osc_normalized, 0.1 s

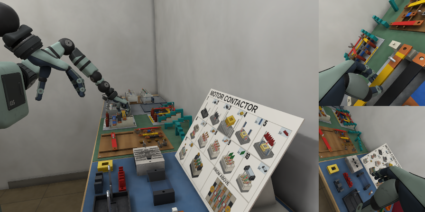R 369 -294 304, -1 0 -100, 95 30 -1, 81, tips 13 -10 103, 18 89 104, 3 90 105, -11 90 102. L 522 412 51, 4 1 -100, -100 -2 -4, 14, tips 14 -25 104, 20 -52 105, 6 -52 105, -8 -36 47. Base. Camera 528 -876 394, 16 96 -23, 98 -17 -4

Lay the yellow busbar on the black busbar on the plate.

[0.000, 0.000, 0.000, 0.000, 0.000, 0.000, -1.00, 0.000, 0.000, 0.000, 0.000, 0.000, 0.000, 0.000, 0.000, 0.000, 0.000, 0.000, 0.000, 0.000, 0.005, -0.011, 0.000, 0.000, 0.000, 1.00, 0.000, 0.000, 0.000, 0.000, 0.000, 0.000, 0.000, 0.000, 0.000, 0.000, 0.000, 0.000, 0.000, 0.000, 0.000]
